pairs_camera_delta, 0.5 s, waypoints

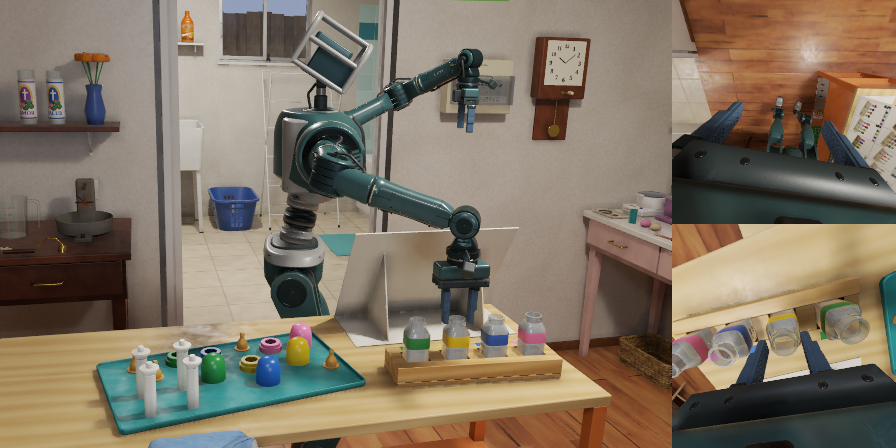R 260 198 1506, -3 97 25, -98 2 -20, 45. L 407 -308 2232, -3 97 25, 6 25 -97, 110. Base. Camera 689, 3 -97 -25

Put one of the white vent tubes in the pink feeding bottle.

R: position x=-85 y=-39 z=-29 rotation rx=+0.1 ry=+0.0 rz=+0.0 grip=-18 | L: position x=+0 y=+0 z=+0 | base forward=+0 left=+0 turn_left=+0.0
